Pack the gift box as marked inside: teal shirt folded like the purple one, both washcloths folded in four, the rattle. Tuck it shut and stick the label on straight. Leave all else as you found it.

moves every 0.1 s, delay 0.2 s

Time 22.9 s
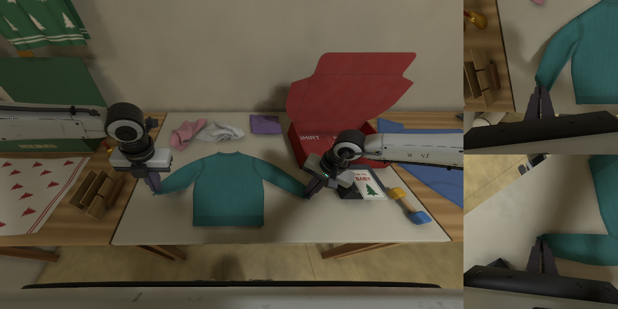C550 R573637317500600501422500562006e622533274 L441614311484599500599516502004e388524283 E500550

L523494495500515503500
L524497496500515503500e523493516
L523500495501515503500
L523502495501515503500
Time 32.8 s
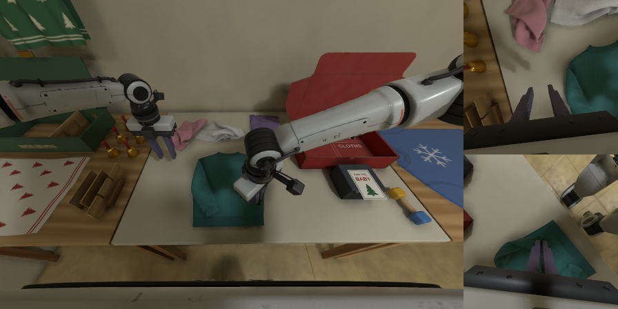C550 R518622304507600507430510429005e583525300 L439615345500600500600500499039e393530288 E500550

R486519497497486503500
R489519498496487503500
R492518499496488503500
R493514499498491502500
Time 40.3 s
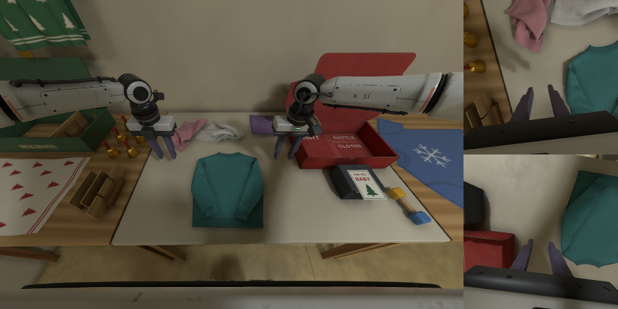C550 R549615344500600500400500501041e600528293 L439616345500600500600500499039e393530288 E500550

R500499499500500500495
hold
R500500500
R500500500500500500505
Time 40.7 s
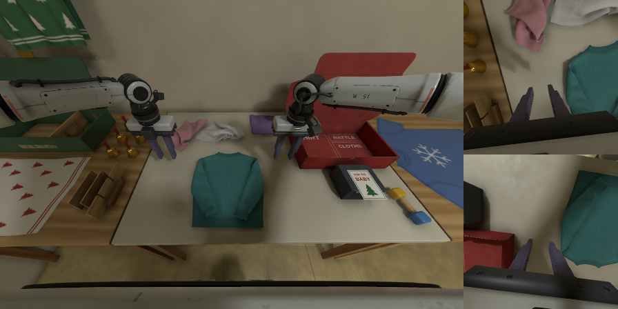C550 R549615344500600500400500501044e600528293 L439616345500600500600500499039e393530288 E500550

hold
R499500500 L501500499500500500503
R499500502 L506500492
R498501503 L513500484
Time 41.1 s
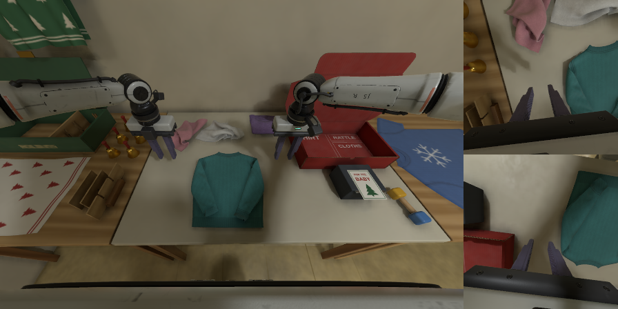C550 R549615344500600500400500501039e600528293 L439616345500600500600500499039e393530288 E500550

R496501504 L520500476500500500495
R495500504500500500503 L525500470500500500493
R495500504 L527500468
R494501504501500500494 L528499468
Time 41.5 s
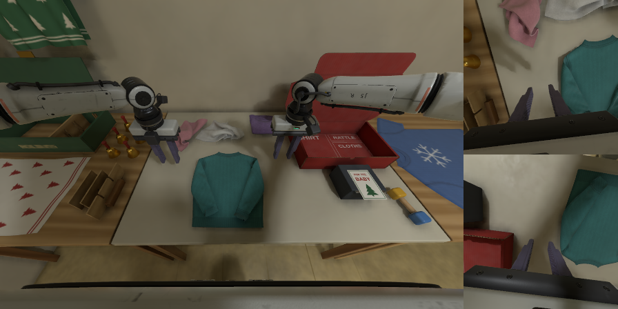C550 R547615346500600500400500501042e598528294 L446616337499600500600501499042e392530287 E500550

R494502505 L530499470500500499493e509495506
R494502504500500500493 L531499473
R493502504 L531499474499500500500
R492502504 L531500475
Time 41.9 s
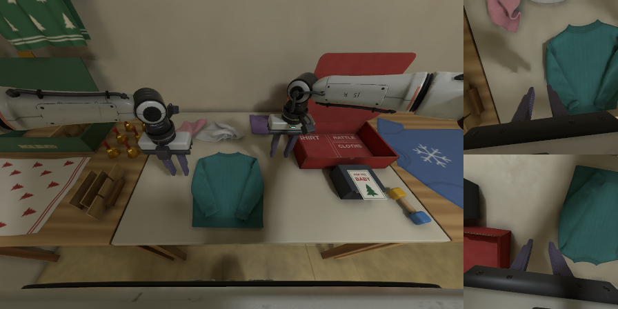C550 R545616348500600500400500501038e595529296 L459616323500600501600500500033e395528289 E500550

R492502503 L531500476
R492503503 L531500476500500499496
R492503503 L531501478e524499512
R492504503500500500503 L532501481e526498512
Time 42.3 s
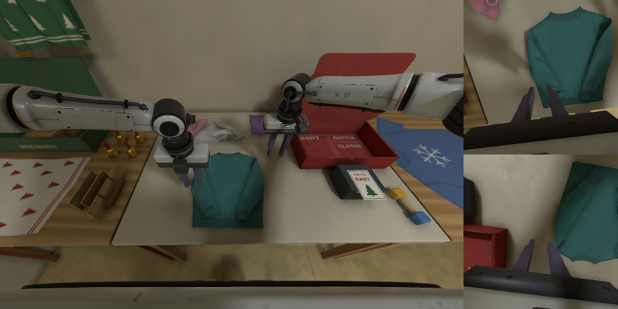C550 R541617349500600500400500500035e592530297 L472615312499600501600501500029e403528294 E500550

R491504503 L533500483499500500500e528498512
R491503503500500500497 L533499485
R489503503 L535500486
R489504503501500500495 L538503486500500499497
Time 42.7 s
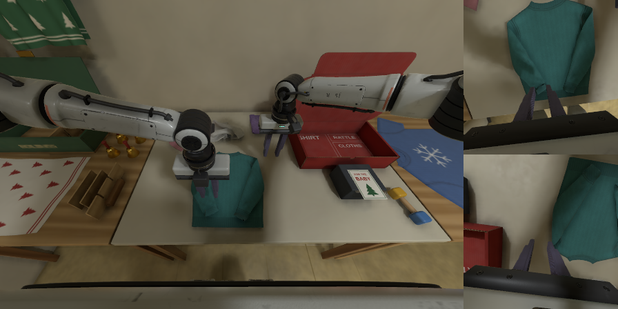C550 R538618350500600500400500501035e588531299 L486615304499600500600501500029e416527300 E500550

R487505503 L543506487500500499507
R485505502500500500495 L546508486
R484507502 L545511486
R485508501 L541514487e544508500
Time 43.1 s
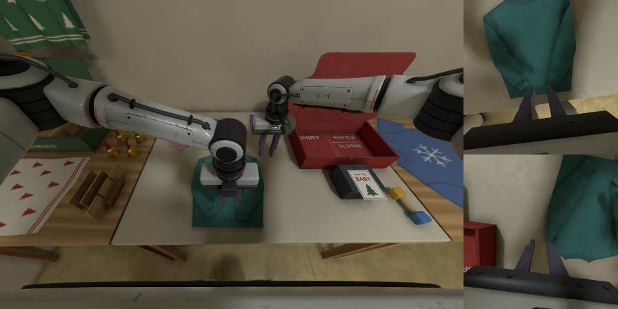C550 R532620352500600500400500501029e583532301 L504617298499600500600501500027e434530304 E500550

R487510501e488505503 L533518490e535511499
R491512501 L524519493e526513498
R495516501 L514522496
R498521500 L506524498501500500503
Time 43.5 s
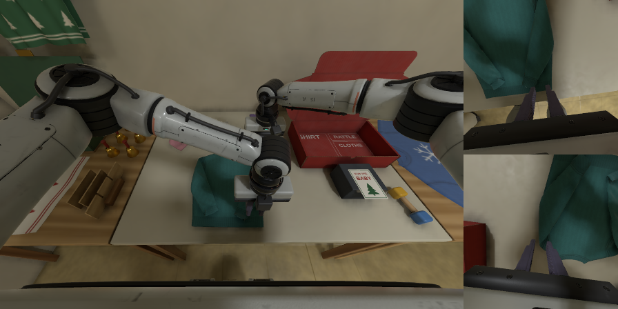C550 R526624352500600500400500501029e577535302 L520623293499600500600501500026e450535303 E500550

R500519501 L502521500
R501517500 L501517501500500499500
R501510501 L500510500
L499503501500500500495
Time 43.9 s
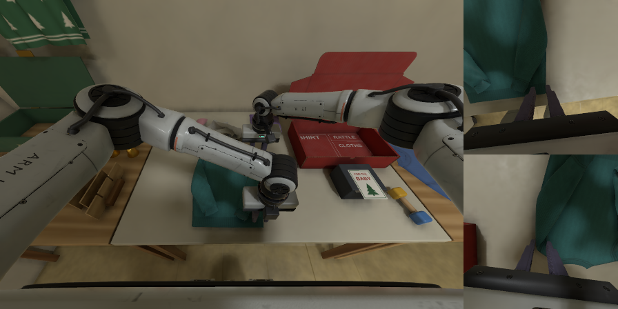C550 R525632352500600500400500501029e576540303 L523633292499600500600501500026e453540303 E500550

L500500500
hold
L500500500500500500505
hold
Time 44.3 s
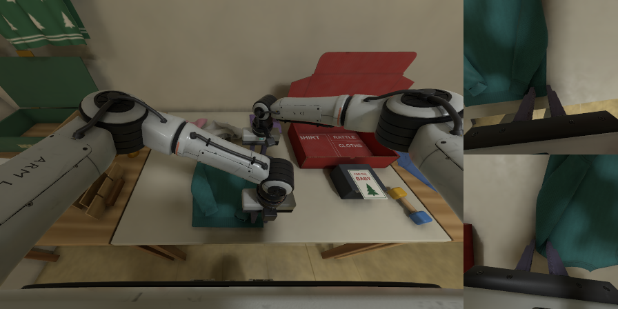C550 R525633352500600500400500500029e576540303 L523634292499600500600501500024e453541303 E500550

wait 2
R499501499 L500501499
R499503499 L500503499
R499504499 L499504499
R499504500 L499504499
R499505500500500500497 L499504499
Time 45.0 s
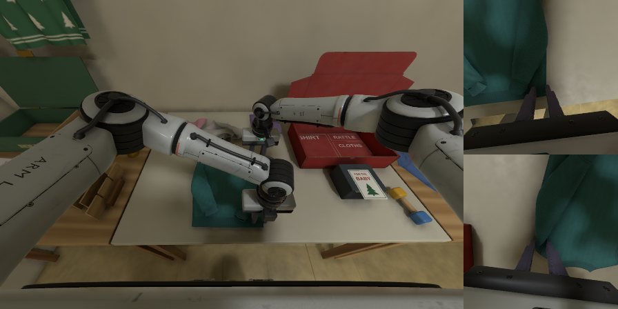C550 R525634352500600500400500501029e575541303 L523635292499600500600501500024e453542303 E500550

R499505500500500500509 L499503500500501499500
R499504500 L499503500
R499504500 L498504500
R500500500 L500500500
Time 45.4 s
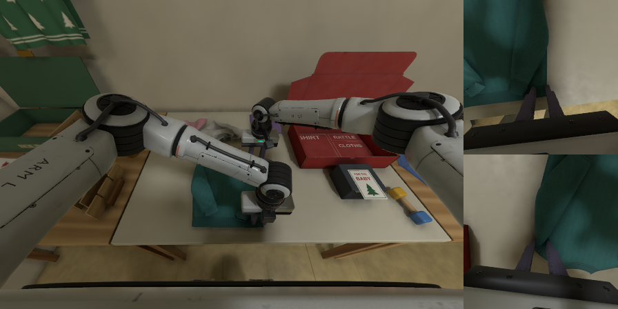C550 R525636352500600500400500501027e575542303 L523636292500600500600500499024e453542303 E500550

hold
hold
hold
hold
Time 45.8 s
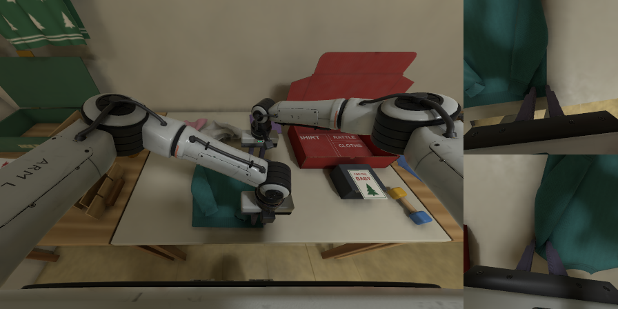C550 R525636352500600500400500501028e575542303 L523636292500600500600500499024e453542303 E500550

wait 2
R500501500 L499501501
R500502500 L499502501
R500503500
R500504500 L500503500
hold
R500504500500500500495 L499503500500500500496
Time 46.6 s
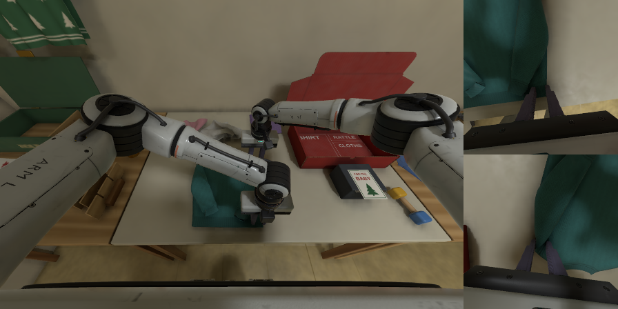C550 R525637352500600500400500501028e575542303 L523637292500600500600500499024e453543303 E500550

hold
hold
hold
hold
R501503499
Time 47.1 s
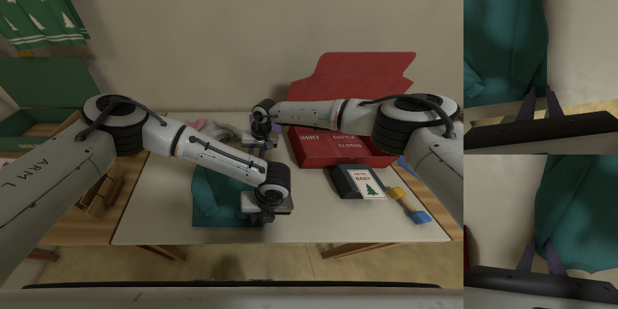C550 R524636352499600501400499501024e575542303 L522637292500600500600500499021e453543303 E500550

R501503499500500500496 L500502500500500500496
hold
R500504500499500499496 L500503500500500500497
R499504500 L499503500
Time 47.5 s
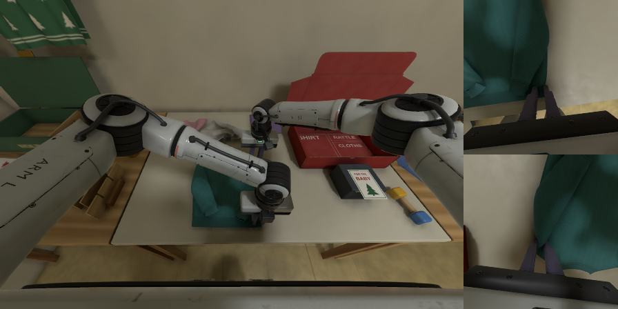C550 R524636352499600501400499501020e575542303 L522637292500600500600500499017e453542303 E500550

R499503500500500499496 L498503500499500500496
R499504500 L498503500
R499504500500500500497 L498503500500500499497
R498503500
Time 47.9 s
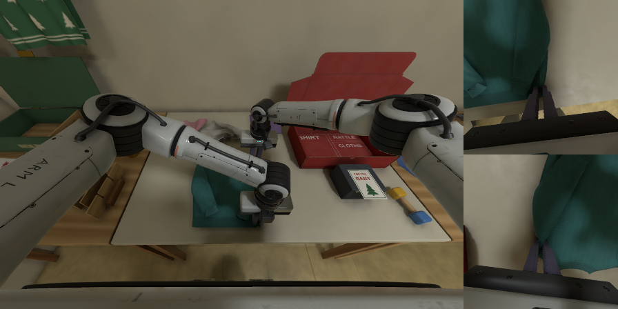C550 R524636352499600500400499501012e574542303 L522637292500600500600500499010e452543303 E500550

R499504499500500500497 L498503500500500500497
R498504499 L497503500
R498504499 L497503500
R498503500 L497503500
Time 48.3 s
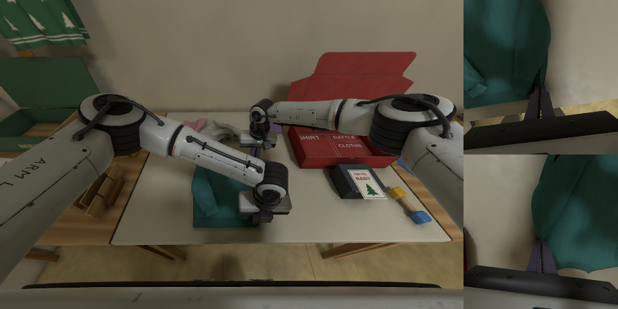C550 R523636352499600501400499501004e574542303 L521637292500600500600500499003e451542303 E500550

R498503500 L497503500
R497504499499500500490 L497503500
R497504499 L497503500
L497503500
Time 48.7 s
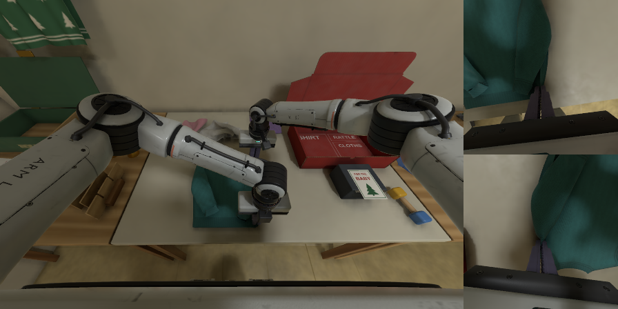C550 R522636352499600501400499501004e573542303 L521637292501600500600499499003e450542303 E500550

hold
hold
hold
hold
R499503499
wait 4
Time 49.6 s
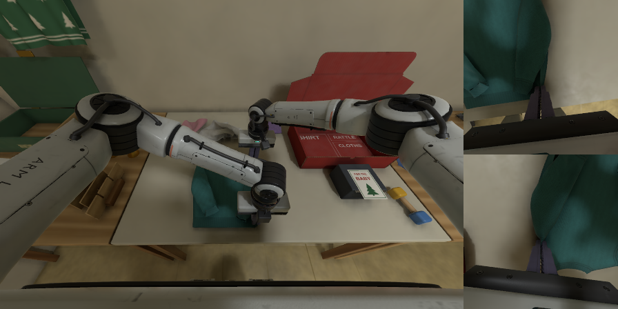C550 R522636352499600500400499501004e573542303 L520637292501600500600499499003e450542303 E500550

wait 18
R498501500500500499500 L498501500
R497497499500500498500 L497498500500500499500
R496493500500499496500 L496495500499499497500
R495490500500499496500 L496492500499499496500
R494489500500500496500 L495491500500500496500
R493490501500500496500 L495492499500500496500
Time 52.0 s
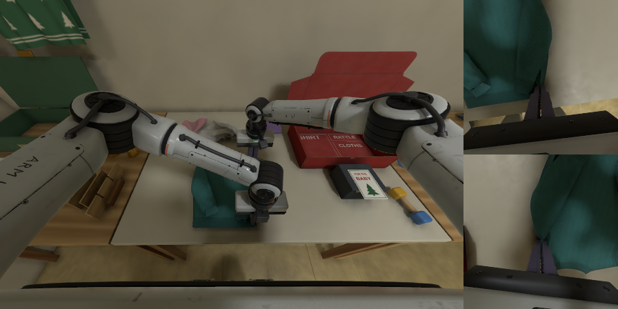C550 R521634352503600500400503500004e569541304 L519635292503600500600497500003e446541303 E500550

R492491501500500495500 L494493500500500496500
R491493501500500495500 L493494500500500496500
R490495501500500495500 L492496500500500495500
R490497501500500495500 L492498500500500495500
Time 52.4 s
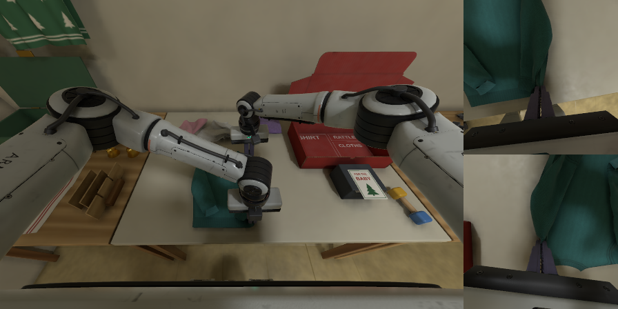C550 R517630352510600500400510500004e562539304 L517631292509600500600491500003e439540304 E500550

R489500501500500494500 L491500500499500495500
R489502500500500494500 L491501500499500495500
R489505500500500495500 L492503500500500495500
R491507500501500495500 L493506500500500495500
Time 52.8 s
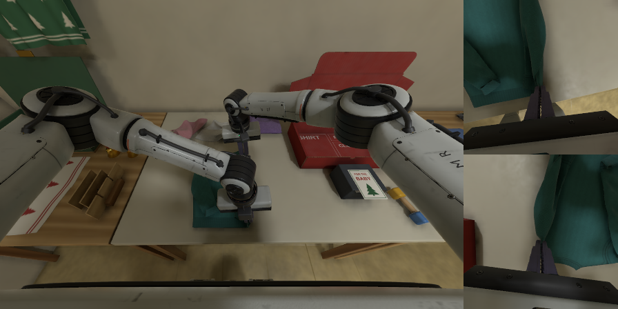C550 R513629353518598500402518500004e551540304 L513631292517599500599483500003e429540303 E500550

R493508500501500495500 L494507500500500495500
R495507500501500496500 L495506500500500496500
R496506500500500497500 L497505500500500497500
R497505500500500498500 L499504500500500498500
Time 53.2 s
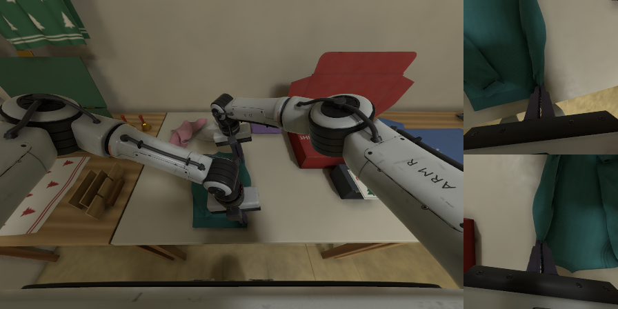C550 R509632352525597500403525500004e542544302 L510633292524597500597476500003e422543302 E500550

L499503500500500499500
hold
hold
hold
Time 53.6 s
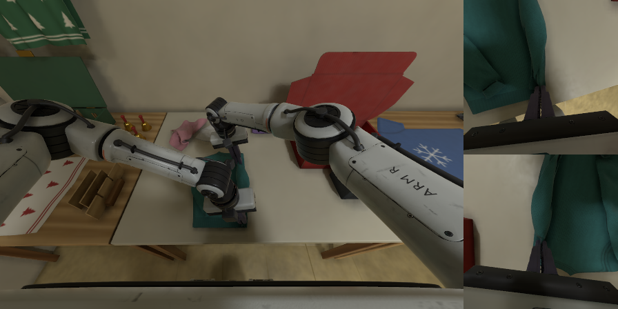C550 R508634352527596500404527500004e539546301 L509634292527596500596473500003e421544301 E500550

R500500500500500500514 L500501500500500500514
R500500500500500500509 L500501500500500500509
hold
L500500500
hold
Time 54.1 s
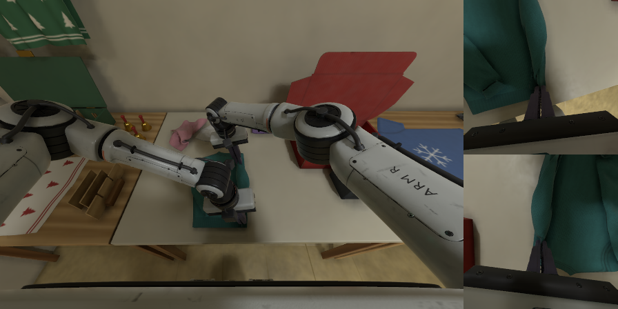C550 R508634352527596500404527500012e539545301 L509634292527596500596473500017e421544301 E500550

hold
hold
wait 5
R498501500499500503503 L498500499500500503503
R495500501499500507507 L495499499500500507507e513491504
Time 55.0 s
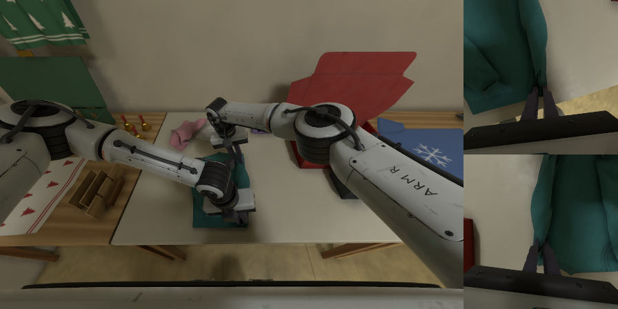C550 R508634352527596500404527500013e539546301 L509634292527596500596473500012e421544301 E500550

R493500502500501510500 L493499500500501510500
R491499502501501511508 L491500500500501511508
R489500501500500509500 L489501499500500509500
R487500501500500507500 L487501500500500507500
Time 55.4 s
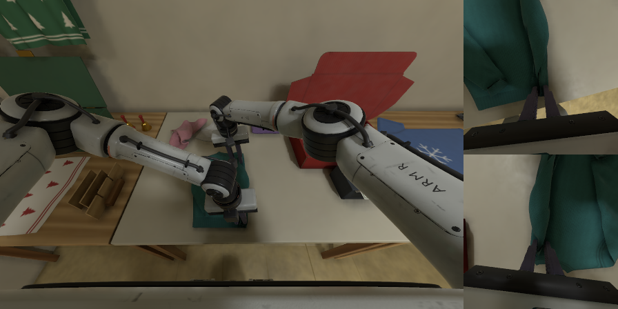C550 R506634353516599500401516501021e546544302 L507634292516599500599484499020e427540303 E500550

R486501500500500506500 L486500500500500506500
R487500500500500506503 L487500500500500506503
R490500499500500506500 L489500500500500505500
R493500499500500505500 L490500501500500505500
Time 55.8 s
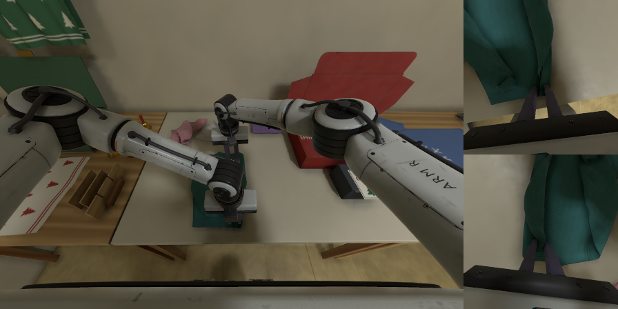C550 R500634353506600500400506501024e547545303 L501634292505600500600495499024e429539303 E500550

R495498499 L492498500
R497495499 L493496500
R498492499 L494492500
R499490498500500500505 L496490500500500500505
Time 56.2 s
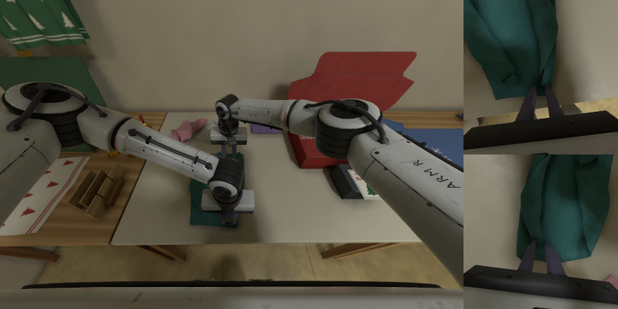C550 R497633353500600500400500501024e549544303 L497634292500600500600500499024e428537303 E500550

R499489498 L497489500
R499489498 L497489500e497490499
R499491499 L498492500
R499494500500500500497 L499495500500500500497
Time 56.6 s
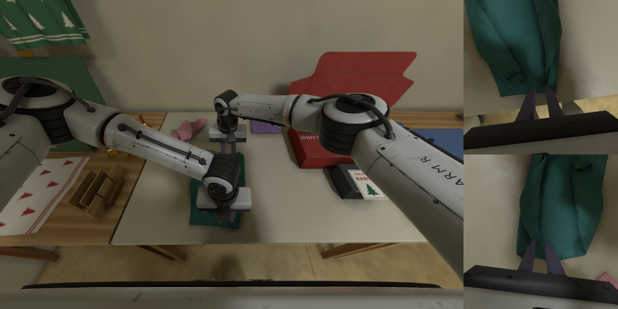C550 R496629352500600500400500501029e550541303 L495629292500600500600500499025e425534303 E500550

R500497500
hold
L500500500
hold
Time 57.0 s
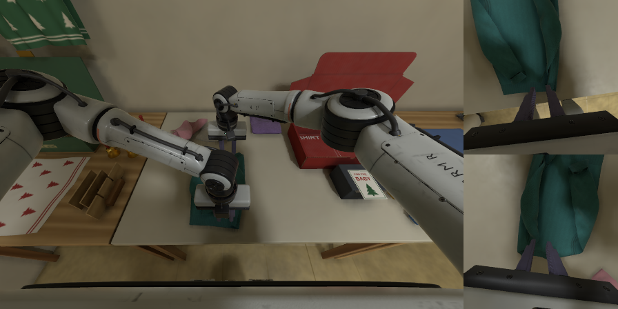C550 R496626352500600500400500501029e551540303 L495627292500600500600500499026e425533303 E500550

hold
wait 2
R504497497 L493495502
R509493494 L485489505
R514489492 L478484508
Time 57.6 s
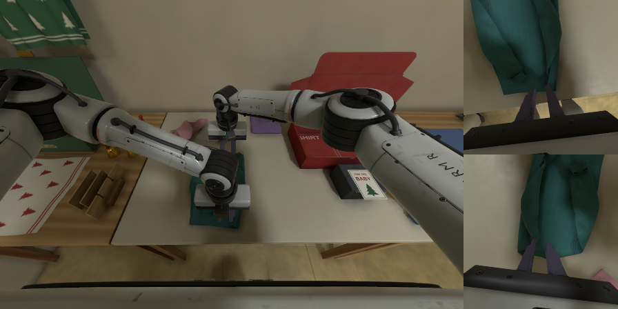C550 R496626352500600500400500501026e552540304 L495627292500600500600500499026e424533302 E500550

R517488490499500500505 L473481511500500500505
R518488491 L471480512
R518489491500500500503 L471482512500500501500
R518491491 L471487514
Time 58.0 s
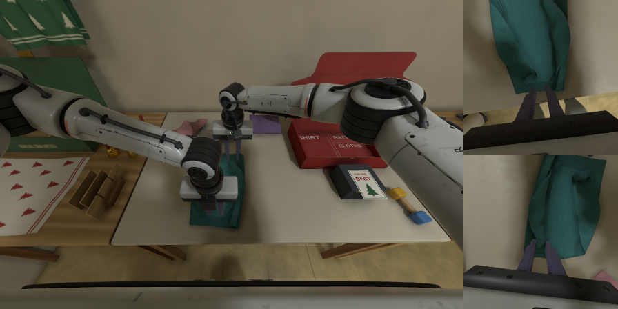C550 R503622348500600500400500501026e562535304 L484620296501600500600499499026e411527298 E500550

R518494492 L472492516e475492486
R518497493 L472496516
R518499494 L472499518
R518500495 L472501519
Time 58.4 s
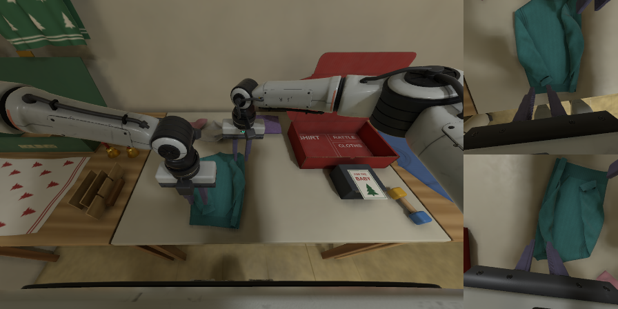C550 R511618344500600501400500501029e572532303 L472614302500600500600500499031e399524292 E500550

R517500495 L472501519500500500503
R517501496499500500500e513496497 L472500519
R516501496 L471500520
R515501495 L472500524501500501496
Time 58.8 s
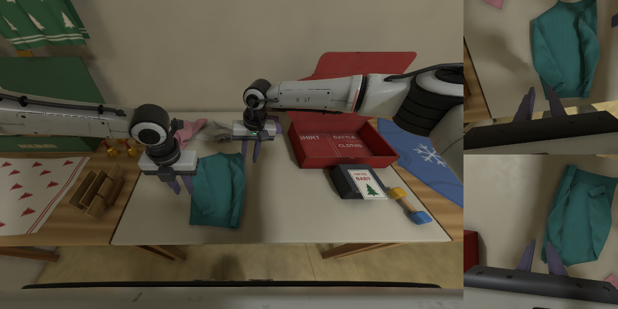C550 R518618342500600500400500501029e580530302 L459614310500600500600500499031e390525285 E500550

R515501495 L474500526
R513502496 L477500525e496499496
R512502497 L480500522e497498497
R509502498 L485500518
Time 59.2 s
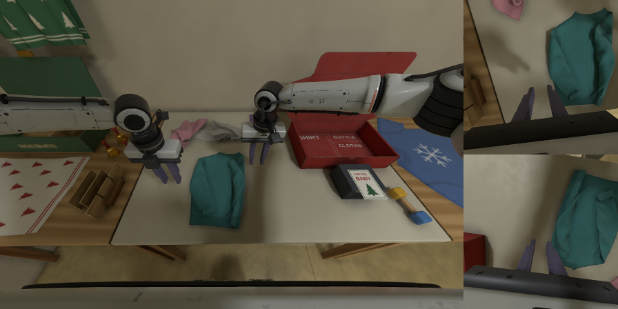C550 R525618340500600500400500501029e586530300 L448615321500600500600500499032e386526282 E500550

R506502498 L489500512
R504501499 L494500506
L498500502
hold
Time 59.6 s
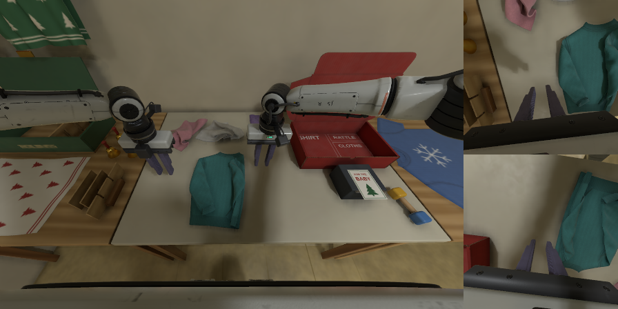C550 R529619339500600500400500501029e588530299 L442615327500600500600500499028e385526281 E500550

hold
R495497491 L502500505
R490494481500500500503 L504500510
R485493474 L507501515
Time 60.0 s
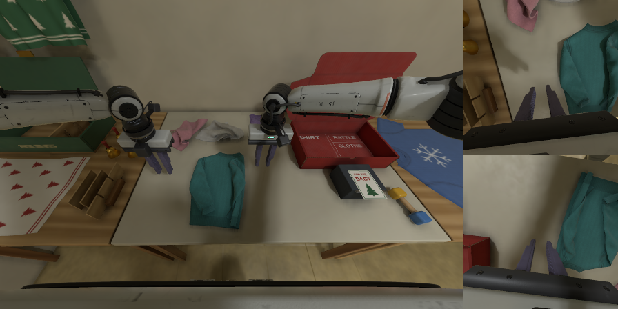C550 R528619338500600500400500501029e588529299 L442615329500600501600500499028e386526282 E500550

R482492469 L508501518
R479493468500500500496 L509502519500500500500
R477496469500500500495 L510503518
R476498471 L510503517
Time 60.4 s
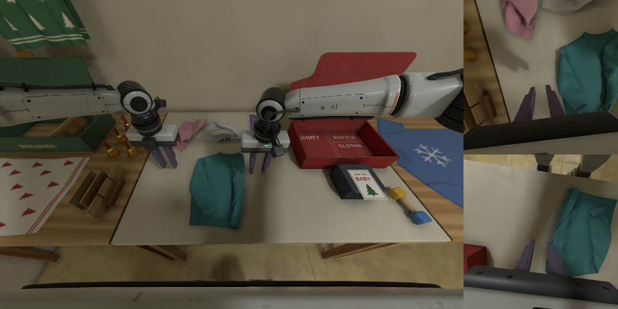C550 R520616325500600500400500501032e587527299 L445615336500600500600500499028e391528287 E500550

R475498473499500500505e482495505 L510503515
R475499475 L509503514e515499510
R475501476 L509503513e514500509
R474501477 L510503513
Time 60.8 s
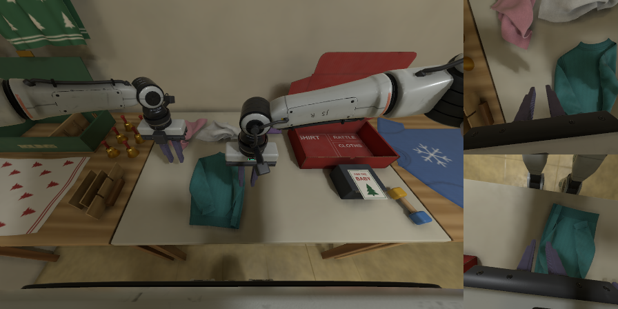C550 R510615313500600500400500501027e580524301 L449617343499600500600501499028e398528292 E500550

R471501479 L510504510
R466503481500500500503 L512504509
R462505482 L514505508
R459507483500500501496 L516507507500500500500
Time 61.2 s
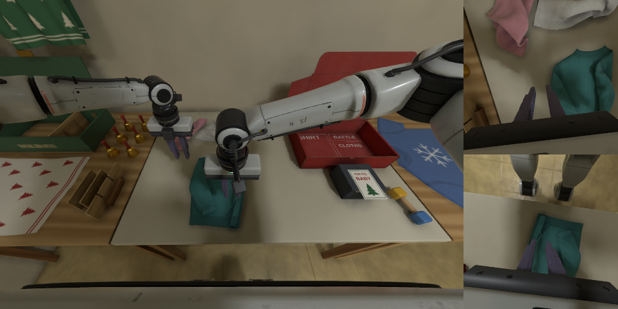C550 R497615304501600500400501501030e568525303 L454618347499600500600501499028e404530295 E500550

R458509484 L517508506
R459512485 L516508506
R462513488500499500505 L515509505
R470515492 L512511503
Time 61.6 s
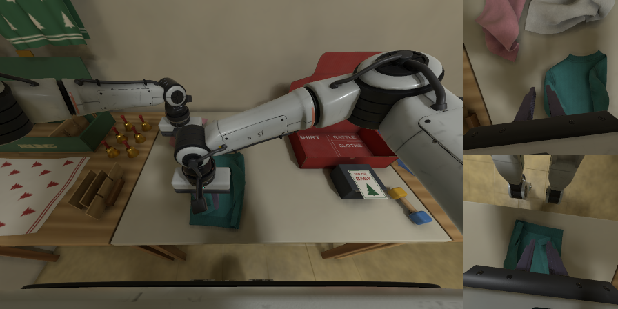C550 R479619296500600500400500501025e550529303 L461621350499600500600501499028e411533298 E500550

R479517496 L508513502
R488520498 L504516501
R495522499 L501517500e505506502
R500520500 L499518500
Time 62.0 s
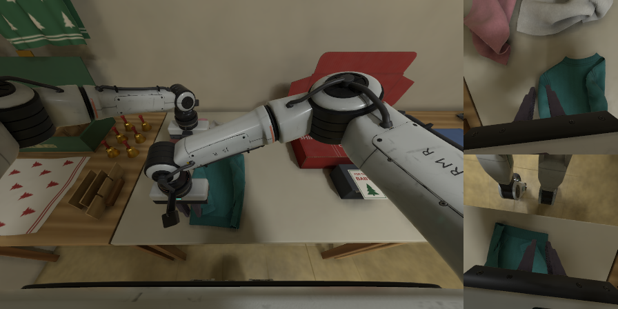C550 R469627294501600500400501500025e539535301 L465627351499600500600501499028e415536300 E500550

R500516500 L499516500
R500509500 L499510500
R500503500
hold
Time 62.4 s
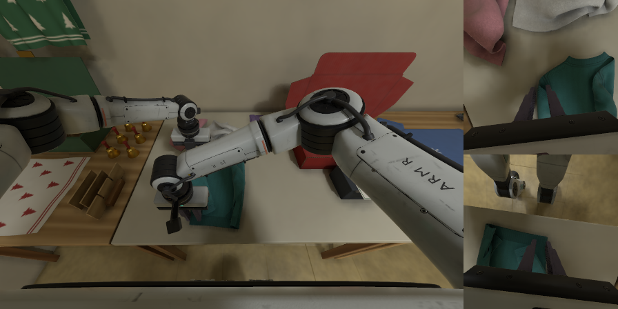C550 R468634294501600500400501500025e538540301 L465634351499600500600501499028e416540300 E500550

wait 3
R500501500 L501501500
R501502500 L501502500
R501503500 L501503501
R501504500500501500500 L501504501
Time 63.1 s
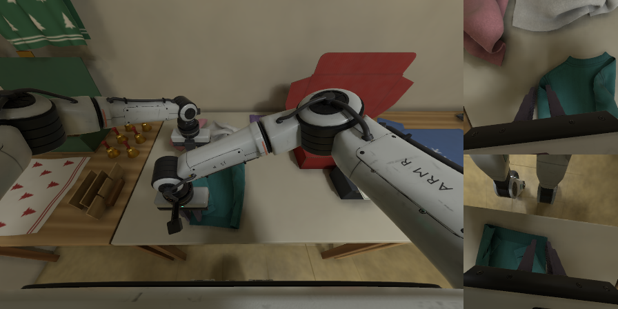C550 R469635294500600500400500500025e538540301 L465634351499600500600501499028e416540300 E500550

R500504500 L501504500
R500503500 L501503500
R500503499 L501504500
R501503500 L501504501
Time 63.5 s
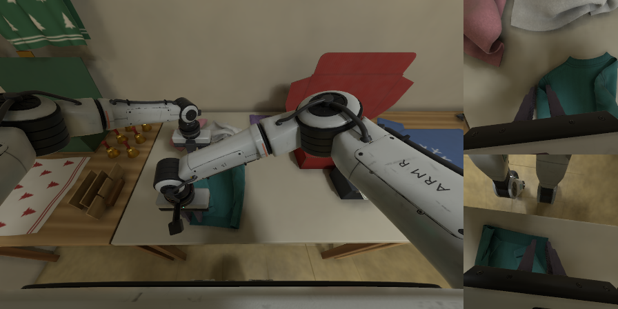C550 R469636294500600500400500501025e538541301 L465636351499600500600501499028e417541300 E500550

R500500500 L500500500
hold
hold
hold
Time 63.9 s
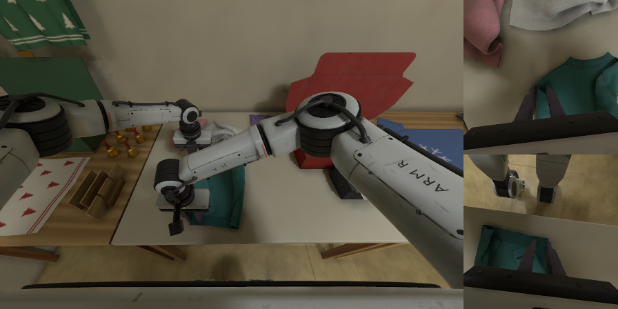C550 R469636294500600500400500501025e538541301 L465636351499600500600501499028e417541300 E500550

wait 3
R500501500 L500501500
R500502500 L500502500
L500503500
R500502500 L500504500
R500503500500500501500 L500504500
